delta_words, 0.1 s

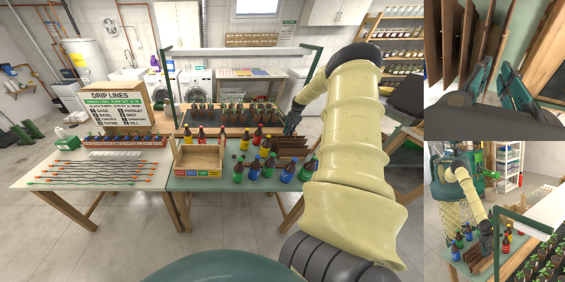R 535 588 824, 0 100 0, 1 0 100, 22. Base. Camera 1517, -1 63 78, 100 1 0

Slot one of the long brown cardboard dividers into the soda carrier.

R left 2 down 11 tipaway 0 B500500500
